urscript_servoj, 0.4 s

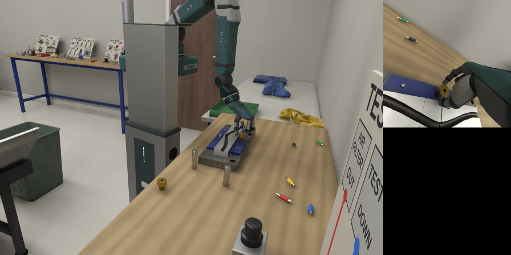R joints 101 51 129 -37 0, -11 -433 74, 0 0 -100, -20 -98 0, 20, tips 7 23 125, 22 71 126, 7 45 69. Torso joints 850. Base. Camera -973 -834 490, 77 53 -36, 58 -82 4
servoj([1.7672, 0.8929, 2.2490, -0.6471, 0.0031])
rq_move(202)
set_thumb([0.007, 0.023, 0.125])
set_index([0.022, 0.071, 0.126])
set_middle([0.007, 0.045, 0.069])
set_torso([0.850])
set_base([0.000, 0.000, 0.0000])

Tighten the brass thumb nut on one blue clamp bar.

rq_move(255)
set_thumb([0.003, 0.040, 0.125])
set_index([0.028, 0.054, 0.123])
set_middle([0.007, 0.045, 0.068])
set_base([0.000, 0.000, 0.0001])
